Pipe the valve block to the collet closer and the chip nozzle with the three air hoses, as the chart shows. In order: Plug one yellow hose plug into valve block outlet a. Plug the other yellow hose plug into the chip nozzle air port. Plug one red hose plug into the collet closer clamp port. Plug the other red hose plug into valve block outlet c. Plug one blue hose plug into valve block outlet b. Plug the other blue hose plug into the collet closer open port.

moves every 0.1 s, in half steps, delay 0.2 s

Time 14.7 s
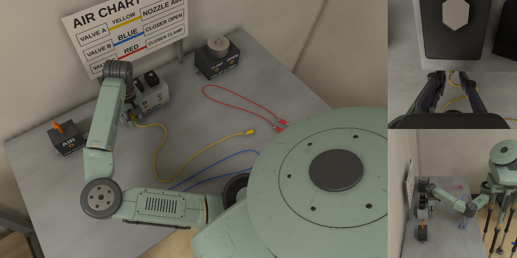C561 R448711384500600500581500558030e447665295

R589480453500532500500
R613490473500552500500
R625498488498564500500
R630500495498568500500
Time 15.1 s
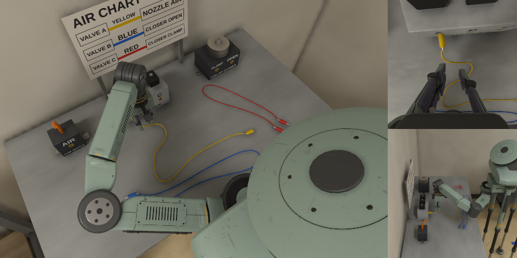C561 R463704375500600501590500544030e448662287

R629500499498570498500
R633500502498572498500
R631500503498572498500
R629502501498572498500
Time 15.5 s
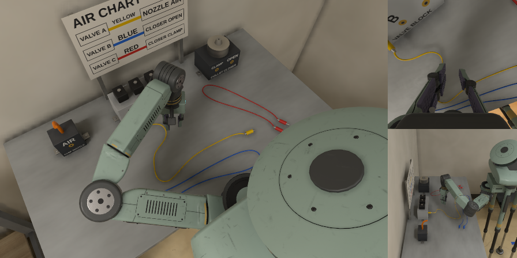C561 R489704374499600501600501497030e448662294

R625502501500570498500e518498591
R625502501500570498500e527490596
R629502501500570498500
R627502503500568498500
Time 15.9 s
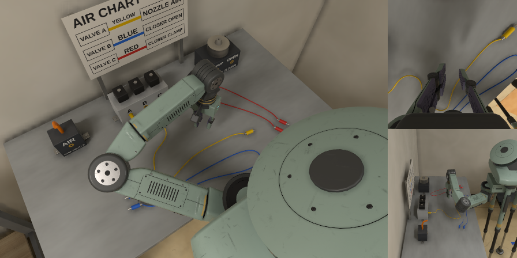C561 R515704374500600500585501448030e450662312

R621506502500562498500
R609514502500552498500
R591520502500538498500
R566522503500522498500
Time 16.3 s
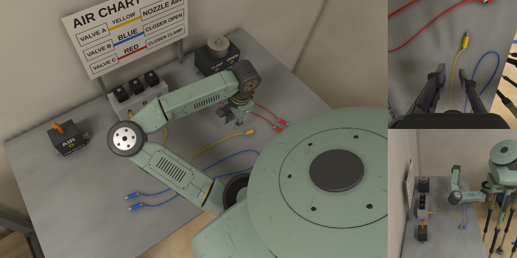C561 R541705374500600500553501415030e459660334

R540518503500510498500
R522514501
R510508501
hold
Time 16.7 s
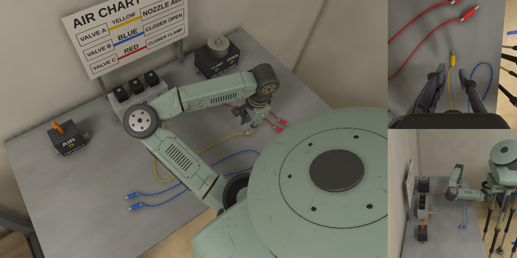C561 R553709375500600500540500408030e468661347

hold
hold
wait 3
R500522500500500502497
R498542500
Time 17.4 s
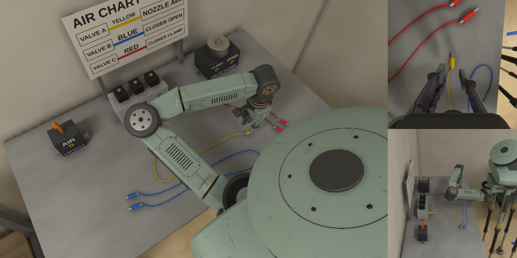C561 R554710375501600500540500408030e468661348

R498550500
R498548500
R500536498
R500522498
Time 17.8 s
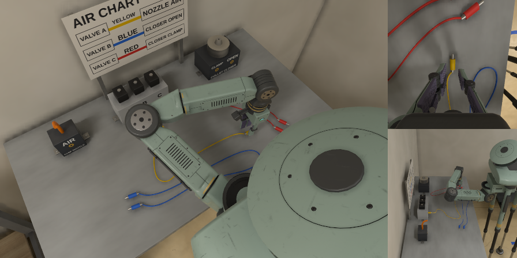C561 R554716375500600500540500408027e468664349

R500510500
hold
hold
R500500500500500500480
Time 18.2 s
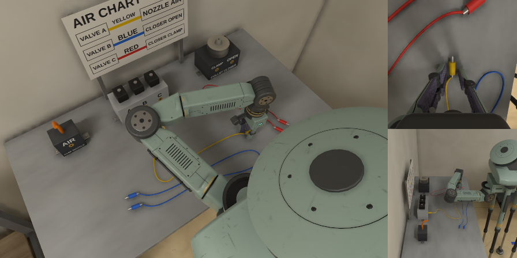C561 R554722375500600500540500408027e467667349

hold
hold
hold
hold
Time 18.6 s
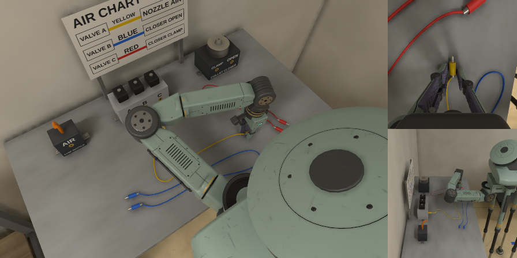C561 R554722375500600500540500408017e467667349

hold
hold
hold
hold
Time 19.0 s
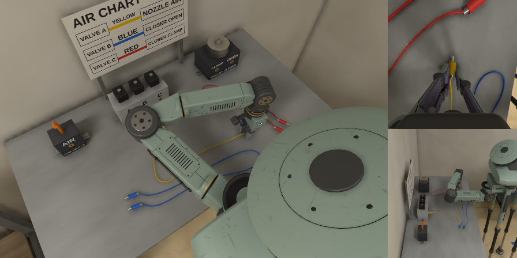C561 R554722375500600500540500408013e467667349

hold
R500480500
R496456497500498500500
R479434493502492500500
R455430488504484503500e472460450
